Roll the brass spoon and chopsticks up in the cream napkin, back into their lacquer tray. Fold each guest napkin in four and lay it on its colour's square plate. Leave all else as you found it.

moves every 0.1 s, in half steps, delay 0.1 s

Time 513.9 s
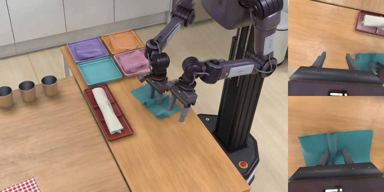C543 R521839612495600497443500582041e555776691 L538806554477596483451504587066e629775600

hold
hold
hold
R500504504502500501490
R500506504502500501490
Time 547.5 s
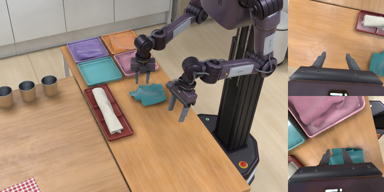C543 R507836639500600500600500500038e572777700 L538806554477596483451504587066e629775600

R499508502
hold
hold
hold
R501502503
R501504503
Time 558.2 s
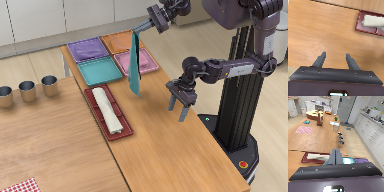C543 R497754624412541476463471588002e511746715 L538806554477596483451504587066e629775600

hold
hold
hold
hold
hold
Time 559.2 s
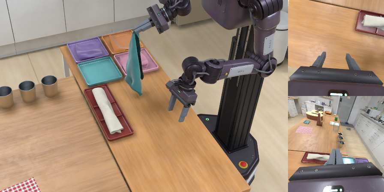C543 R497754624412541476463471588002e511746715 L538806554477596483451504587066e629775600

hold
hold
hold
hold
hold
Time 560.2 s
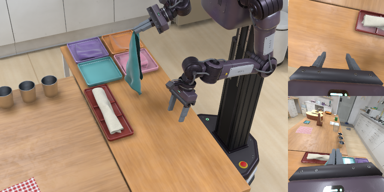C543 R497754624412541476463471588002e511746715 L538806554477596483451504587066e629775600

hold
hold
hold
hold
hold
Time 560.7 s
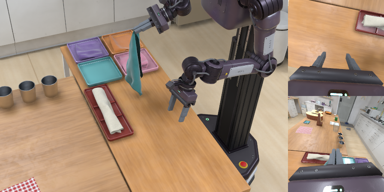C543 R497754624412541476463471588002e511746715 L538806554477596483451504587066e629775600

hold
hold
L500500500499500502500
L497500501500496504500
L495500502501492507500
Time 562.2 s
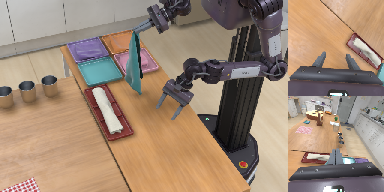C543 R497754624412541476463471588002e511746715 L527807558454587480421471554066e638773591

L475498528531462533500e525488474
L477498532536462533500e524488471
L480496535538464532500e524486469
L485496539543464532500e524484469
L489496541547466532500e526482470
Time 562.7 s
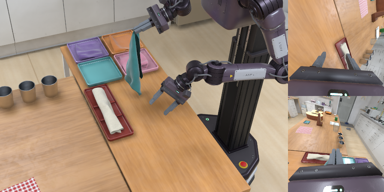C543 R497754624412541476463471588002e511746715 L520806565436575485424436510066e645770583

L492496542551468529500e524482469
L498496545554472526500e523480468
L501494546555474524500e521478468
L506494546557476520500e520478469
L510494546556480518500e517480470
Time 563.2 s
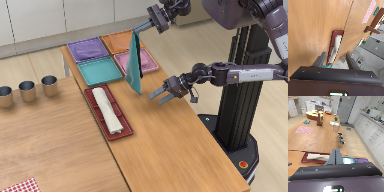C543 R497754624412541476463471588002e511746715 L518805577420560497447428456066e652764575

L513494545556482516500e517480470
L516494542555484513500e515480471
L517494540552486512500e511480474
L519494537549488508500e510480476
L519494532546492505500e509482480
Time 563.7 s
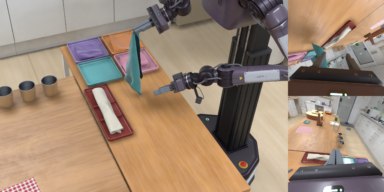C543 R497754624412541476463471588002e511746715 L521804589412546511467456417066e657759567

L519492530541494505500e506484481
L518494528536494503500e505486483
L516494522531496503500e505488485
L514494517525498502500e503492488
L513496515520498500500e501494492
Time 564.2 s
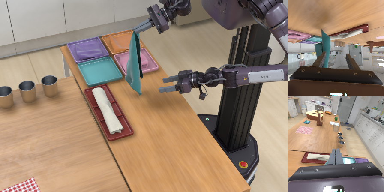C543 R497754624412541476463471588002e511746715 L526802596409537521474490404066e659754563

L509496510513498499500e501496494
L504498506506500501500
hold
hold
hold
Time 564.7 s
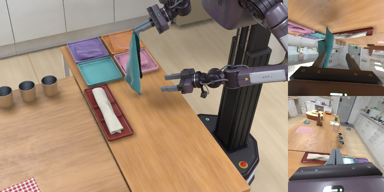C543 R497754624412541476463471588002e511746715 L527802598409535524475500403066e659753561

hold
L498502504500506500497
L495506507500512500492
L489508510500518500500
L486510511500522500487
L486512511500524500500
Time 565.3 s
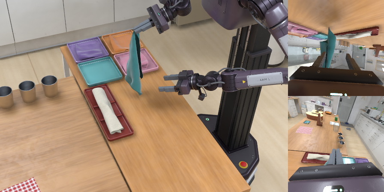C543 R497754624412541476463471588002e511746715 L525804600412534533465500406061e656754558

L487514514500524500495
L487512514500524500500
L486510511500524500495
L486510511500526500500
L488512512500526500495
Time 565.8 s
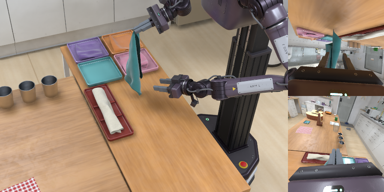C543 R497754624412541476463471588002e511746715 L521807603422534552444500417043e646756552

L489512510500524500500
L489510510500522500500
L490508507498518499500
L495506507498514499500
hold
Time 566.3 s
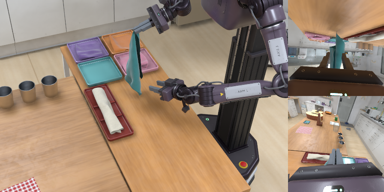C543 R497754624412541476463471588002e511746715 L518811605434535567429500430038e634758548

L501500503500502500503
hold
hold
hold
L502498501500500500495
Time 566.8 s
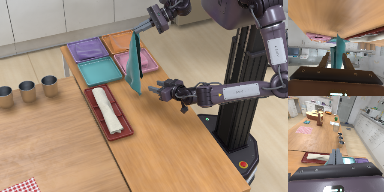C543 R497754624412541476463471588002e511746715 L518811605436535568427500431041e633759547

hold
hold
L501498503500500500505
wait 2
L498496510501504503500
L495492517503510503496
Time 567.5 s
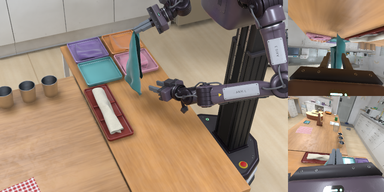C543 R497754624412541476463471588002e511746715 L518811605436535568427500431036e633759547

L489488526507514505500
L485486530507518505494
L486484533507520505504
L486486533507518505500
L481494533505514504500
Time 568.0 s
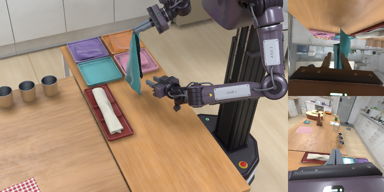C543 R497754624412541476463471588002e511746715 L515808611443529577420500440030e623761548

L480500535503508503500
L484502528
L489504519
L494502508
hold
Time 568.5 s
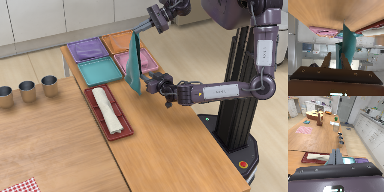C543 R497754624412541476463471588002e511746715 L509808620449524583415500448030e615764551

hold
hold
hold
L497498507
L491498511
L488502517
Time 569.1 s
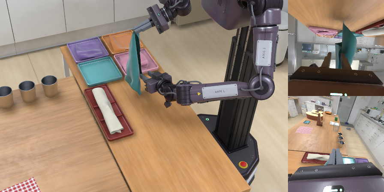C543 R497754624412541476463471588002e511746715 L508808621449524583415500448030e615764551

L489506519
L493506521
L495506517
L496510514
L498512510
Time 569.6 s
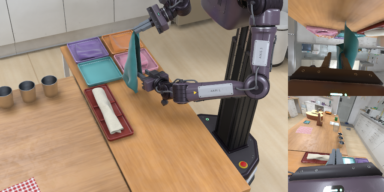C543 R497754624412541476463471588002e511746715 L506810625449524583415500448030e611766554

L499514506
L501514503
L502512501
L504508502
L504504502
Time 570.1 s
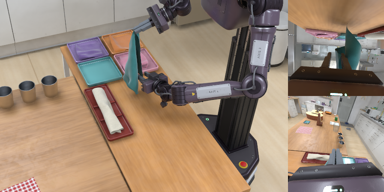C543 R497754624412541476463471588002e511746715 L505814626449525582415500447030e610767556

hold
hold
hold
hold
hold
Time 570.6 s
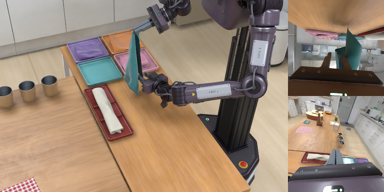C543 R497754624412541476463471588002e511746715 L505814626449524582415500448030e610767556

hold
L501498498500500500490
L499498497500500500480
L497496497
L496496498500500500470
hold
L500500500
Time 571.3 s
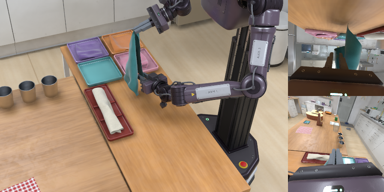C543 R497754624412541476463471588002e511746715 L504814626449524583415500448011e609767556

hold
hold
hold
hold
L502498501
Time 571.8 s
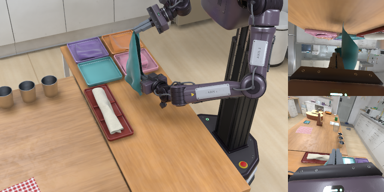C543 R497754624412541476463471588002e511746715 L504814626449524583415500448002e609767556

hold
hold
hold
hold
hold
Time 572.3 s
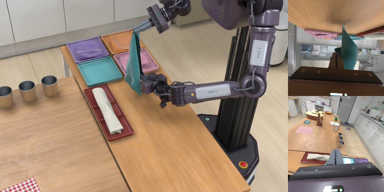C543 R497754624412541476463471588002e511746715 L504814626449524583415500448002e609767556

hold
hold
hold
hold
hold
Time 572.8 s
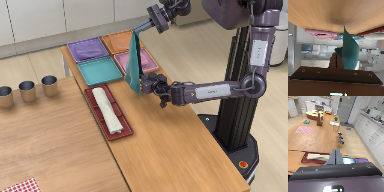C543 R497754624412541476463471588002e511746715 L504814626449525582415500448002e609767556

hold
hold
hold
hold
hold
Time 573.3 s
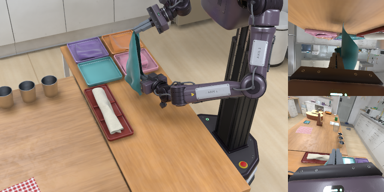C543 R497754624412541476463471588002e511746715 L504814626449525582415500448002e609767556

R504500502498502499500 L504500495497494501500
R504502502495506498500 L507498490493488501500
R505502502492508494500 L511498485490480502500
R505504504490508493500 L512498481489474504500
R504506506488510493500 L514498478487472505500
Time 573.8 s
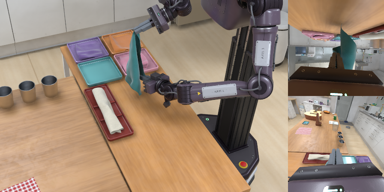C543 R497754624412543478466477591002e512747715 L506814623440528575421496438002e615767556

R502506505488510493500 L515498476487472505500
R502506505487510494500 L513498475487472505500
R502506505487510494500 L515498476488472503500
R502508505488510493500 L516496474488472503500
R504508506487512490500 L516494474487472505500
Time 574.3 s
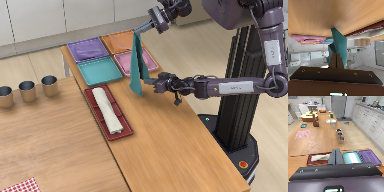C543 R497756625413546481474490596002e513748715 L509813616422534553440485421002e631766558

R506508507482514490500 L516490474485472504500
R504506506481516489500 L516488472486472503500
R503508508481516489500 L515488470488472503500
R503510508481516489500 L516486468487472505500
R503512508481516489500 L516484468487472505500
